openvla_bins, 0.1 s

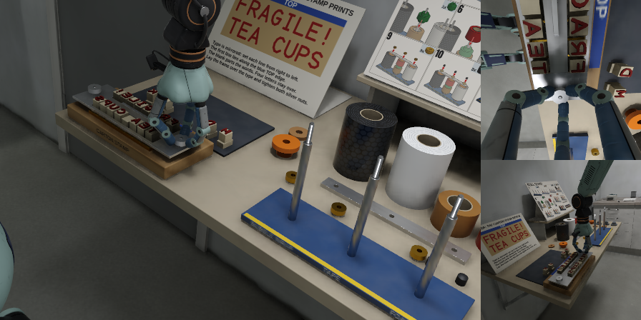R -105 -40 987, -11 82 56, 95 -7 29, 20, tips 0 -20 145, 17 7 145, -12 12 144. Base. Camera 589, 11 -82 -56

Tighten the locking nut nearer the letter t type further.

128 128 128 128 128 128 45 128 126 128 130 129 128 126 129 128 128 128 128
